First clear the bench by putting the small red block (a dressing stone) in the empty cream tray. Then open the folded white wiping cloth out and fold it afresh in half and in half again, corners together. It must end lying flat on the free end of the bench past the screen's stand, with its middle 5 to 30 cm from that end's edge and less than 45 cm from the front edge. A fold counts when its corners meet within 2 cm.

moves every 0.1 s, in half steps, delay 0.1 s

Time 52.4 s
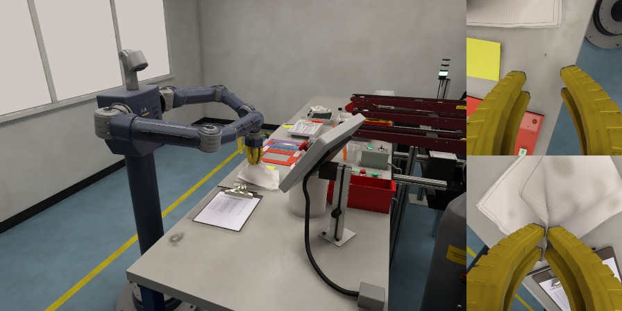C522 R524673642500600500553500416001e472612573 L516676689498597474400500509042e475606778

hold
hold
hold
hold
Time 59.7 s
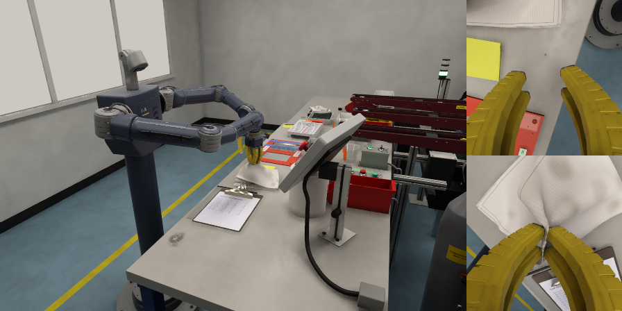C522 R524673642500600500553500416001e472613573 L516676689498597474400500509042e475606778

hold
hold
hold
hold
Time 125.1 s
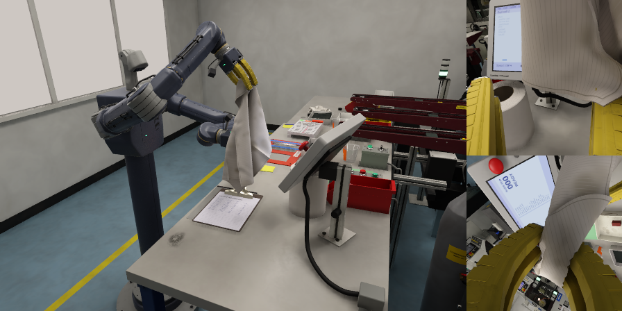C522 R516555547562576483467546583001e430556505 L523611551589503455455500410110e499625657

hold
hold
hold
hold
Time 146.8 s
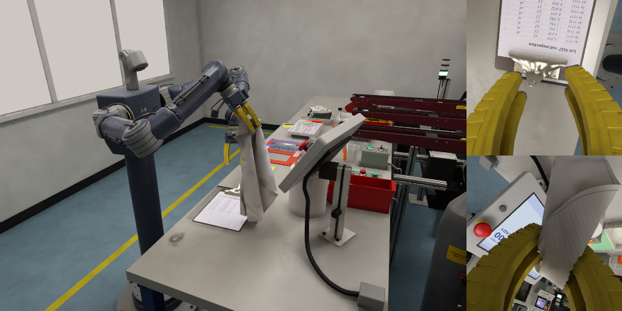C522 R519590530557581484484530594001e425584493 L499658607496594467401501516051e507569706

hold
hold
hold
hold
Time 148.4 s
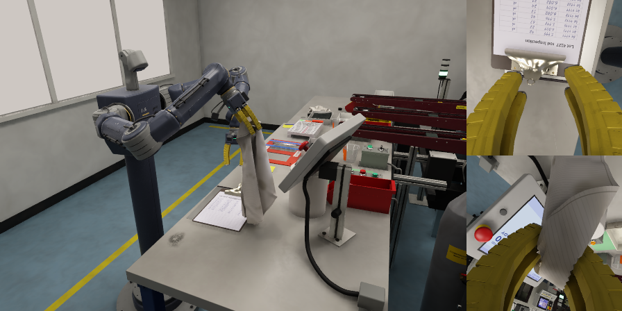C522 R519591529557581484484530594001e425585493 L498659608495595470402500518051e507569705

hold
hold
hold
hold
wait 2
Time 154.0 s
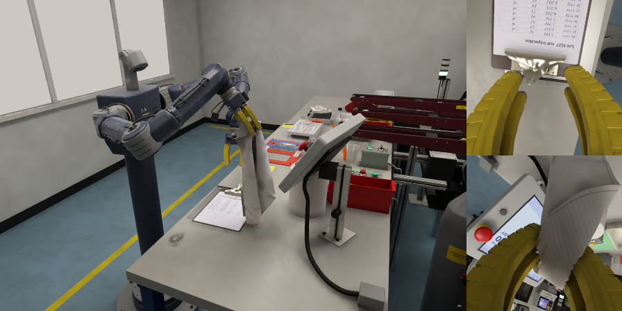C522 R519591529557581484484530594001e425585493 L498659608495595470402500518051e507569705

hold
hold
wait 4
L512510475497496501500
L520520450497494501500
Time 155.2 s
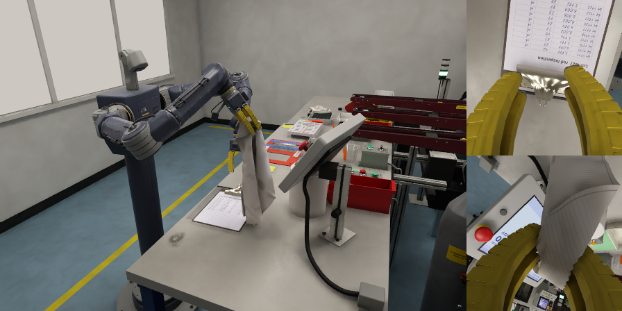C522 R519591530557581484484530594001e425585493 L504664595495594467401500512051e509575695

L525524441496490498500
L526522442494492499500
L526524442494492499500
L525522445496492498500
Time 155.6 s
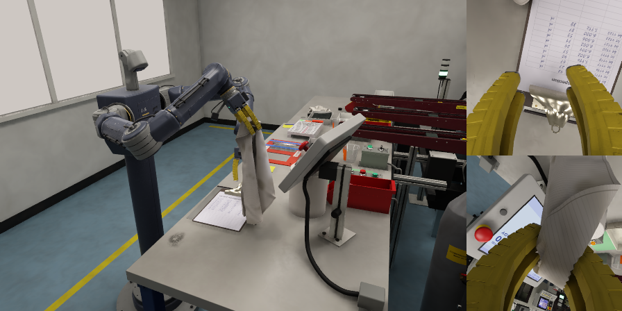C522 R519591529557581484484530594001e425585493 L510669582497593464400500506056e509581684

L514512465496494498500
hold
hold
hold
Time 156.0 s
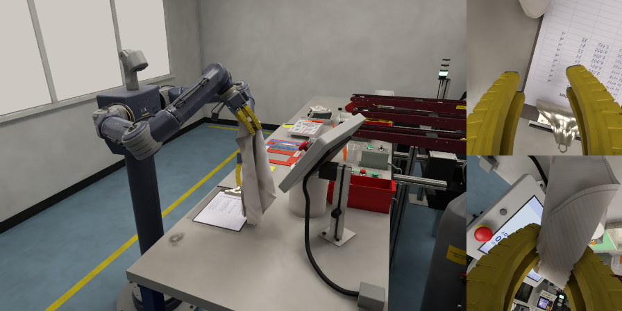C522 R519591529557581484484530594001e425585493 L512671576499593463400500503056e508585678

hold
hold
hold
hold
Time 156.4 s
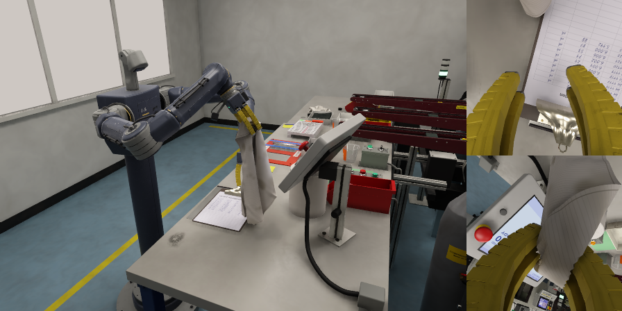C522 R519591529557581484484530594001e425585493 L512671576499593463400500503056e508585678

hold
hold
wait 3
R483482512 L489500515504510500500e500492504
R464466526 L476498529507522499497e501488512
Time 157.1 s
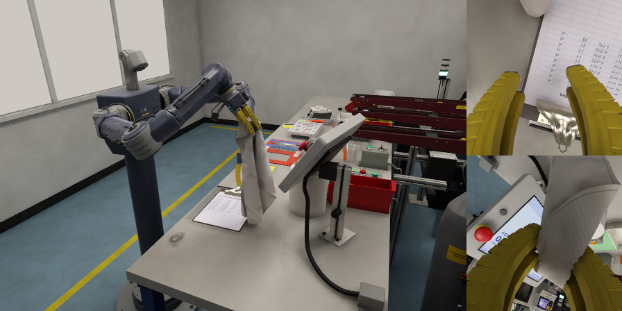C522 R519591529557581484484530594001e425585493 L512671576499593463400500503056e508585678

R452464533 L469496534507526499500
R451476535499498502500 L470496532507526499500
R450488539498496504500 L470498532509526500500
R445496543498496505500 L471496535510526498496
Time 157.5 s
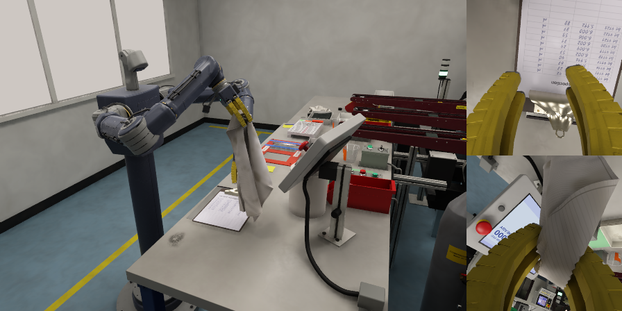C522 R510585536557581484484530594001e423579492 L507671582494594468402501520054e509583682

R444502545498494505500 L471498535510526498500
R444502545498494505500 L473498531509524500500
R444502545498494505500 L483500519506514501500
R447502544498494505500
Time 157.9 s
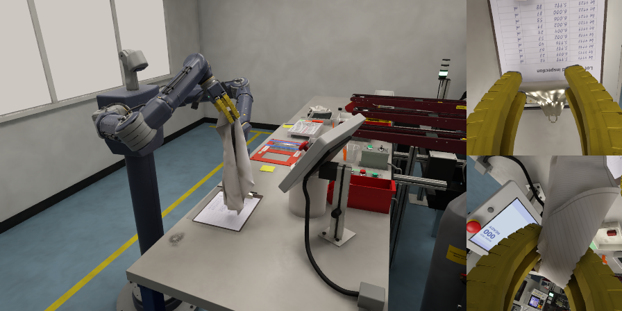C522 R498584545556582484479532593001e421576492 L501670590491596475407501538052e509581684

R468502527
R489500510 L500500500500500500500
hold
R500502500
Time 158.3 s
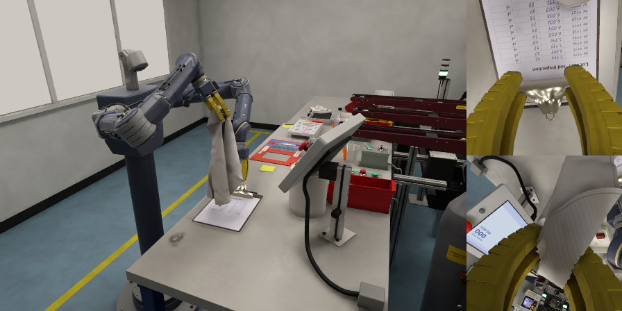C522 R490585551554583485477533592001e421573492 L500670590490597477408500540052e509581684

R497514497
R495528491
R493534486
R492534483
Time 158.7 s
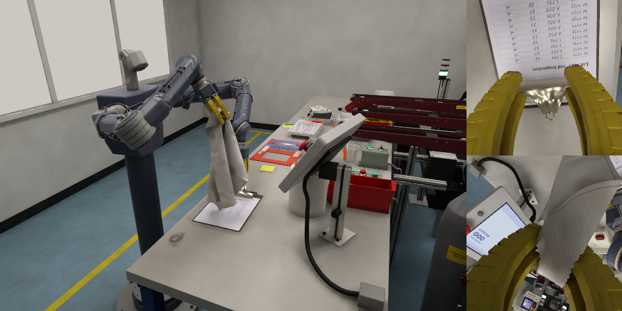C522 R490588550554583485476532592001e420576491 L500670590490597476408500540052e509581684

R491534481
R489534475
R487534475
R486534474
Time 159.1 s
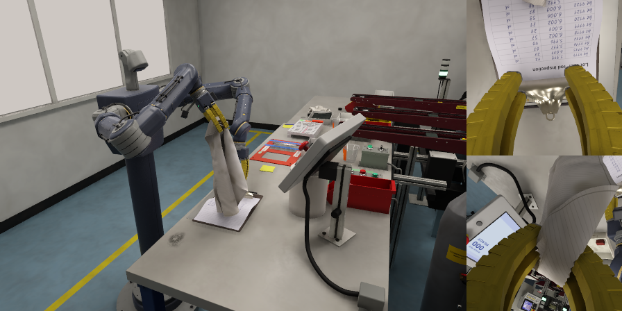C522 R488595546554583485476532592001e416582487 L500670590490597476408500540052e509581684

R486532474
R486532472
R488534473
R488534473
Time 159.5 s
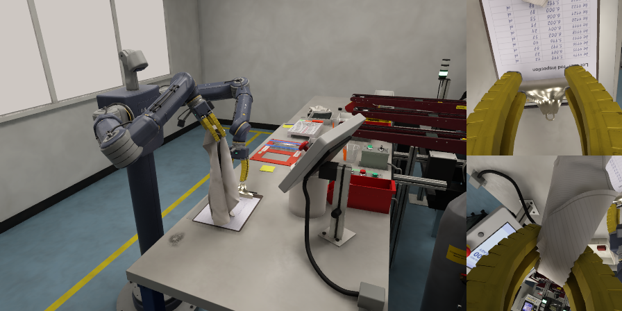C522 R485602540554583485476532592001e410588483 L500670590490597476408500540052e509581684

R486532472
R486532474
R486534474
R487532475
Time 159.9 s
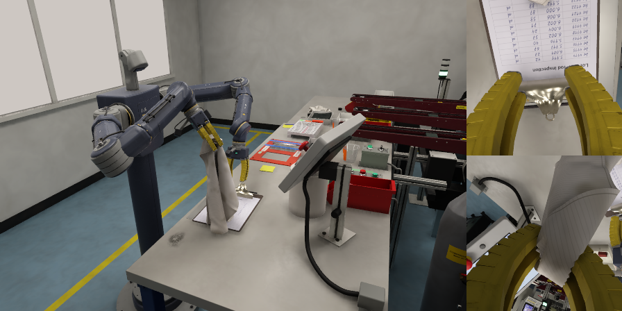C522 R482609534554583485476532592001e402594480 L500670590490597476408500540052e509581684

R492518483
hold
hold
hold
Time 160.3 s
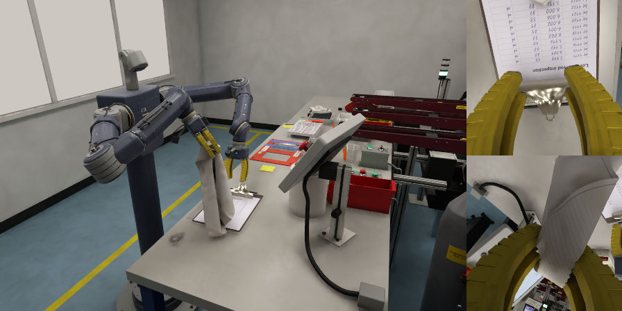C522 R481614531554583485476532592001e398598478 L500670590490597476408500540052e509581684

hold
hold
hold
hold
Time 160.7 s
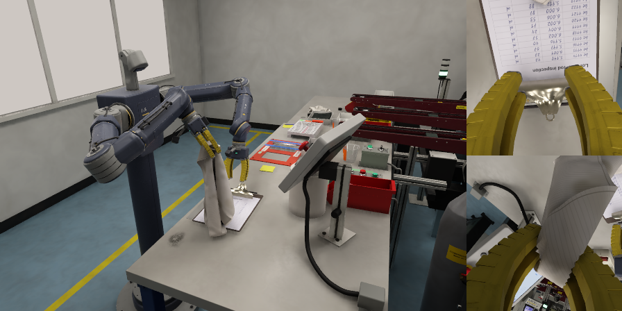C522 R481614531554583485476532592001e398598478 L500670590490597476408500540052e509581684

hold
hold
hold
hold
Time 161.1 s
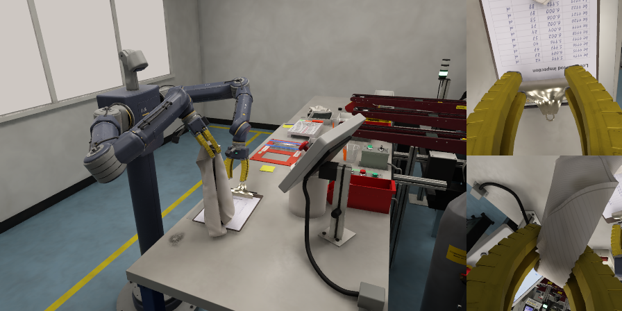C522 R481614531554583485476532592001e398598478 L500670590490597476408500540052e509581684

hold
hold
hold
hold
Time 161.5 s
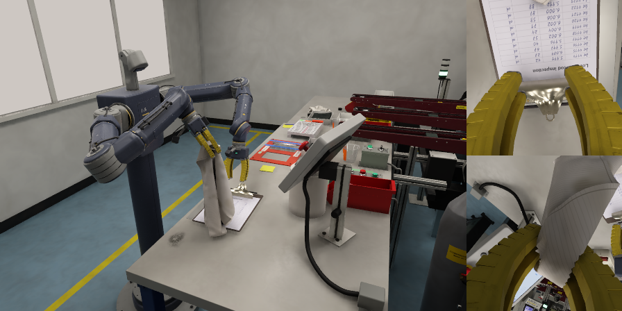C522 R481614531554583485476532592001e398598478 L500670590490597476408500540052e509581684

hold
hold
hold
hold
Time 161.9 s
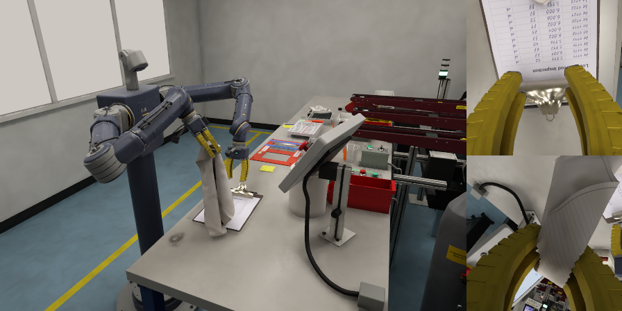C522 R481614531554583485476532592001e398598478 L500670590490597476408500540052e509581684

hold
hold
hold
hold
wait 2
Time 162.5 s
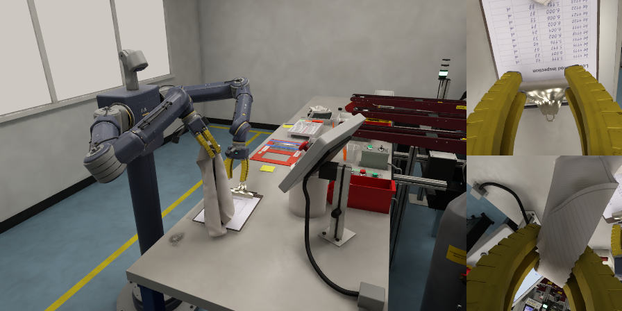C522 R481614531554583485476532592001e398598478 L500670590490597476408500540052e509581684

hold
hold
hold
hold
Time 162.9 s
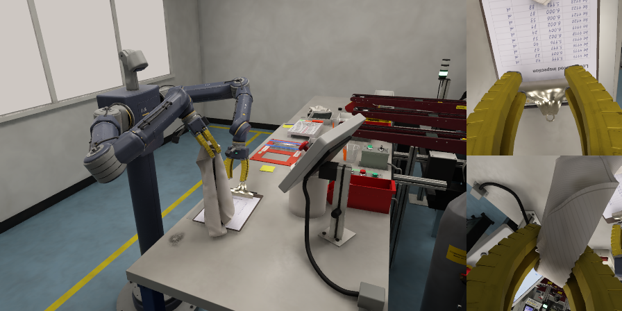C522 R481614531554583485476532592001e398598478 L500670590490597476408500540052e509581684

hold
hold
hold
hold
hold
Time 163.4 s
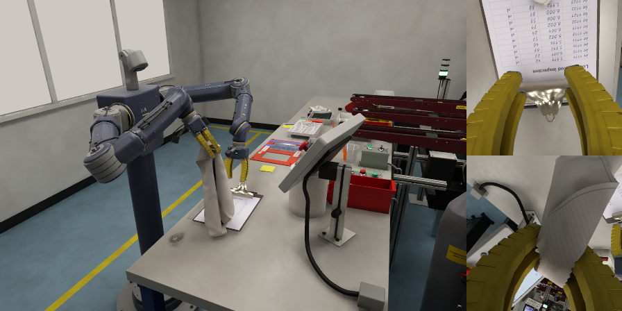C522 R481614531554583485476532592001e398598478 L500670590490597476408500540052e509581684

hold
hold
hold
hold
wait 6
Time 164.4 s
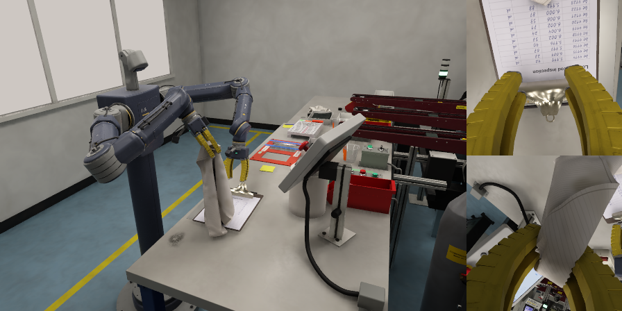C522 R481614531554583485476532592001e398598478 L500670590490597476408500540052e509581684

hold
hold
hold
hold
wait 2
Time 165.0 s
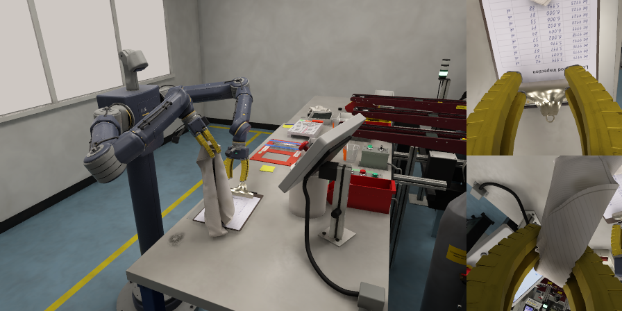C522 R481614531554583485476532592001e398598478 L500670590490597476408500540052e509581684

hold
hold
hold
hold
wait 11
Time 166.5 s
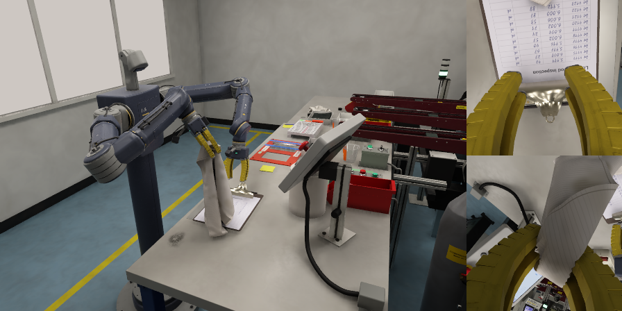C522 R481614531554583485476532592001e398598478 L500670590490597476408500540052e509581684

hold
hold
hold
hold
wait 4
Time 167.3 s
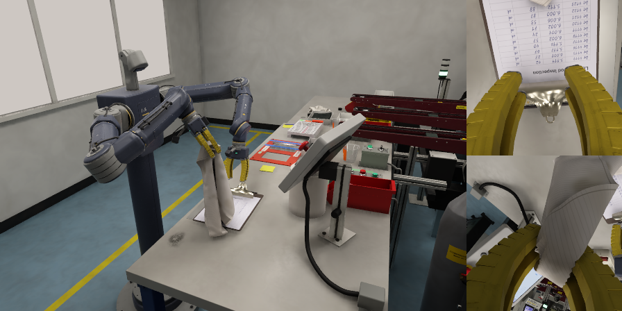C522 R481614531554583485476532592001e398598478 L500670590490597476408500540052e509581684

hold
hold
hold
hold
hold
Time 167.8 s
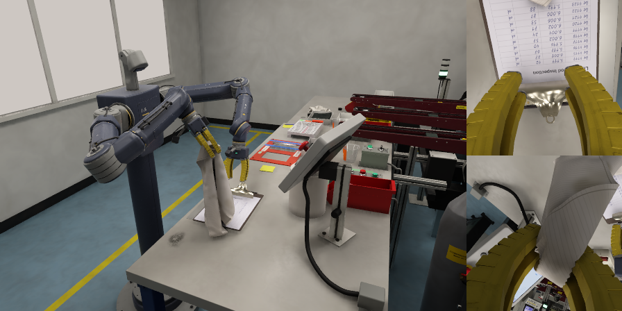C522 R481614531554583485476532592001e398598478 L500670590490597476408500540052e509581684

hold
R506466516 L508502517497502501500
R511432534 L515504531497502503503
R513416543 L519504541497504503500
R512420541 L518504539495504502504
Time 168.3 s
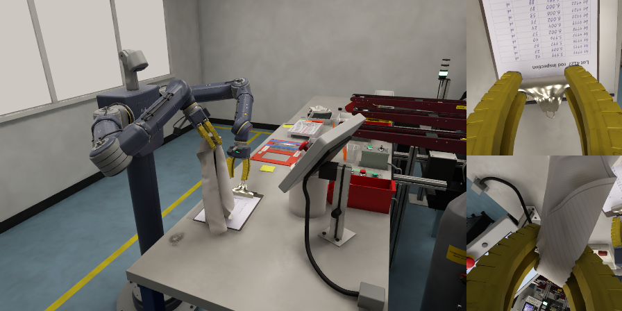C522 R482604536554583485476532592001e403593480 L502671595489596475409500541052e509582689

R512428547 L518502537
R512438560 L518504537497502501500
R511450569 L511502520497502501500
R511460577
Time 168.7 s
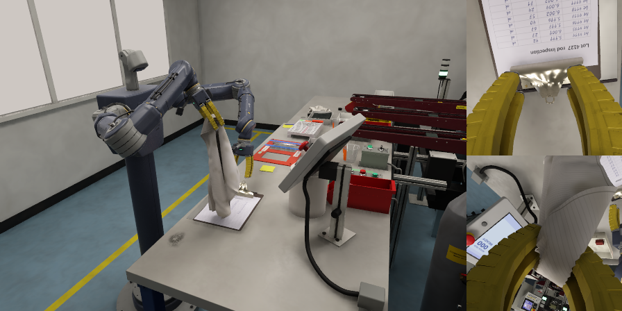C522 R485590547554583485476532592001e414580487 L506671603487595473410500543057e510585699

R513466583 L500500500
R511468577497496501500
R505480551482472505500
R501492518465446508500
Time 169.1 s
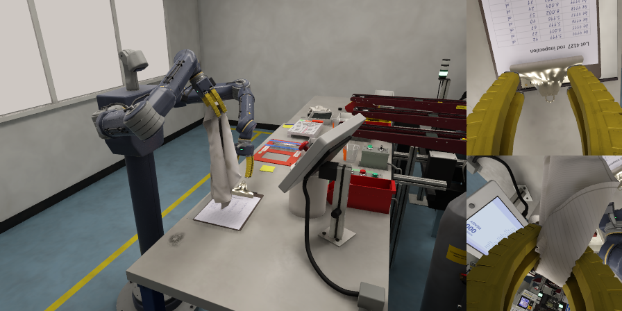C522 R487582564554583484473534590001e427569497 L506671603487595472410500543057e510586700

R501500498459434512500
R501500498457432513500
R500500500457430513500
R498500499457432513500
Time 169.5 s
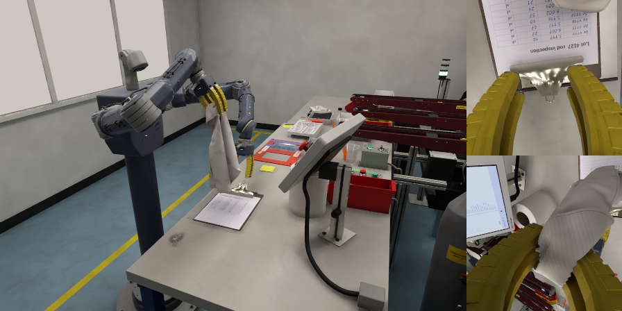C522 R487582564554583485433553553001e425563498 L506671603487595472410500543057e510586700

R500500500457432511500
R500498500457432511500
R498500499455432512500
R500500500455432512500
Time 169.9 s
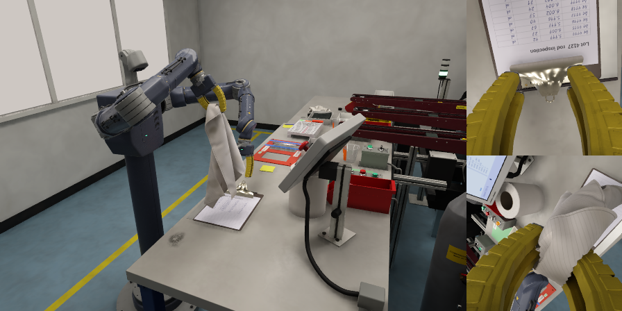C522 R487582564554583485416554495001e421558497 L506671603487595472410500543057e510586700

R500500500457432511500
R500500500457432511500
R498498499457432513500
R500498500455432512500
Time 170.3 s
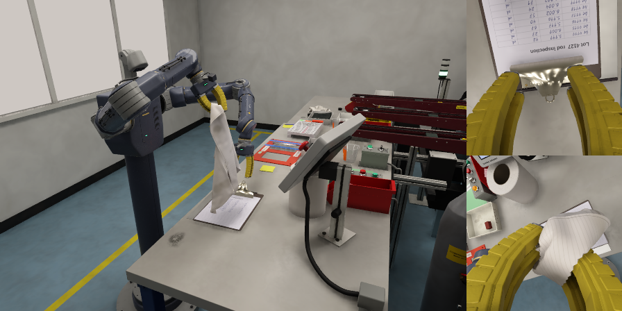C522 R487583564554583485429535439001e418553497 L506671603487595472410500543057e510586700

R500498500457434511500
R500500500457434511500
R500500500457432513500
R500500500455432512500
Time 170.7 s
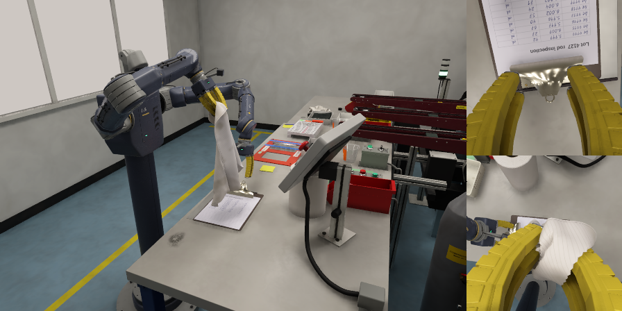C522 R487582564554583485467504406001e415548498 L506671603487595472410500543057e510586700

R500500500456432511500
R500500500460436510500
R498500499474460508500
R500498500
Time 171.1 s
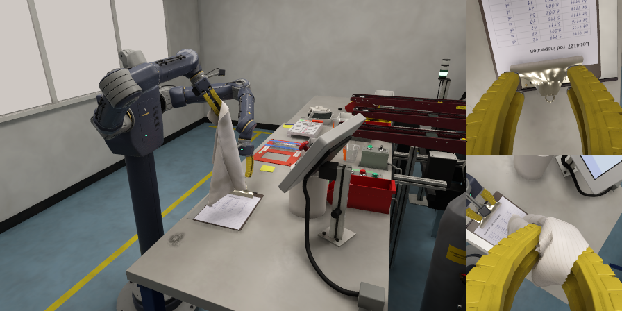C522 R487582564554583485514474405001e412544499 L506671603487595472410500543057e510586700

hold
hold
R500500500500500500500
R500500500
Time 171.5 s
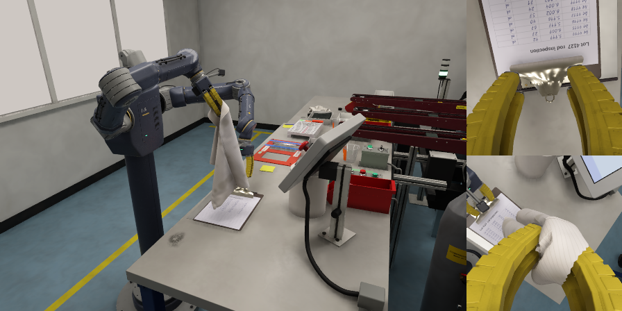C522 R487582564554583485516472405001e412543499 L506671603487595472410500543057e510586700

hold
hold
hold
hold
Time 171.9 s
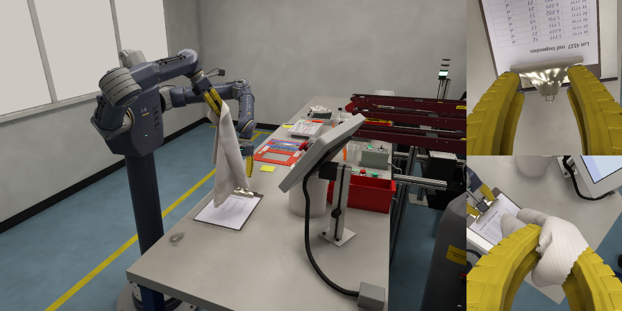C522 R487582564554583485516472405001e412543499 L506671603487595472410500543057e510586700

hold
hold
hold
hold
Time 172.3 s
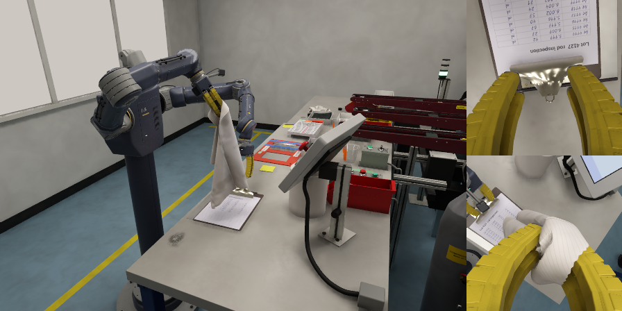C522 R487582564554583485516472405001e412543499 L506671603487595472410500543057e510586700

hold
hold
hold
hold
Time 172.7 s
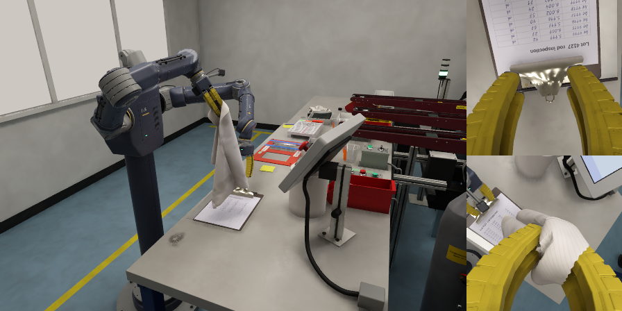C522 R487582564554583485516472405001e412543499 L506671603487595472410500543057e510586700

hold
hold
hold
hold
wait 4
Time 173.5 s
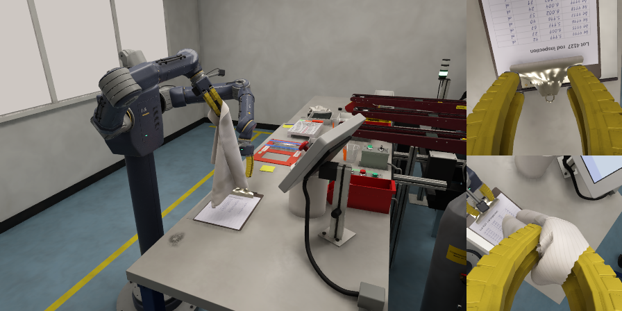C522 R487582564554583485516472405001e412543499 L506671603487595472410500543057e510586700

hold
hold
hold
hold
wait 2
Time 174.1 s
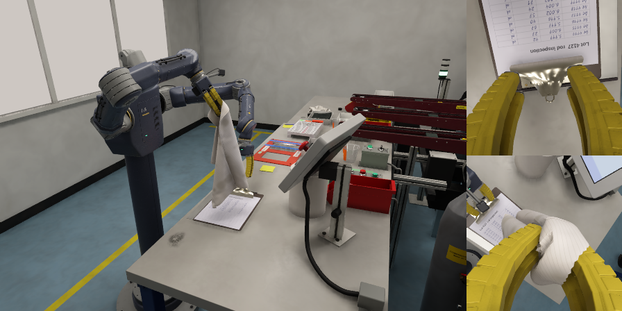C522 R487582564554583485516472405001e412543499 L506671603487595472410500543057e510586700

hold
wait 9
R508514512
R516528523
R520534529
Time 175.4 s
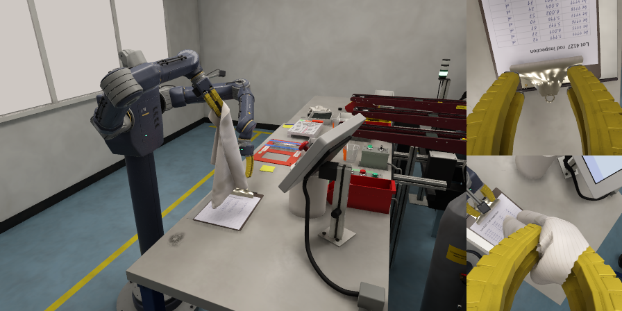C522 R488584566554583485516472405001e413543500 L506671603487595472410500543057e510586700

R518530528
R512524521
R509516513
R503514503
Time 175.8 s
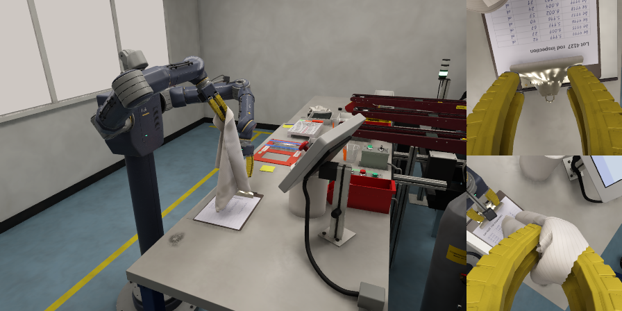C522 R492590571554583485516472405001e420545503 L506671603487595472410500543057e510586700

R496516494
R493522486
R490528482
R489532480
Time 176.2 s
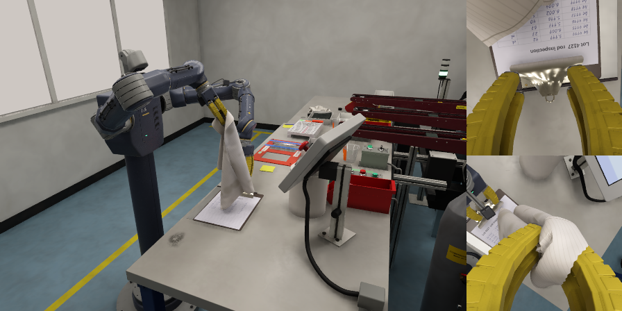C522 R491594569554583485516472405001e420547502 L506671603487595472410500543057e510586700

R490532478
R490530474
R487528470
R486528467
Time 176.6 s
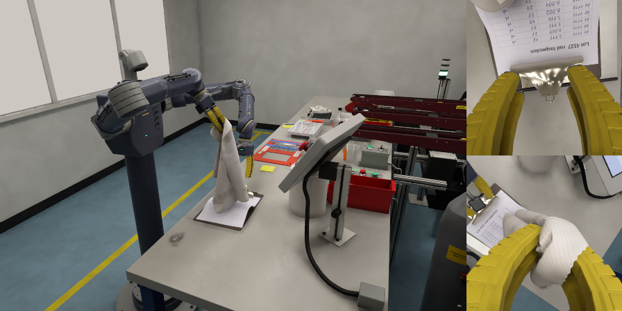C522 R489601564554583485516472405001e417552497 L506671603487595472410500543057e510586700

R484528467
R485528465e470518475
R485528465
R485528465
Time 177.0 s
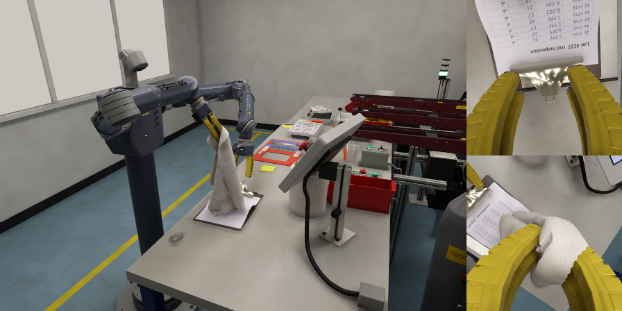C522 R485607557554583485516472405001e411557492 L506671603487595472410500543057e510586700

R485528465
R485528465
R484528467
R485526465
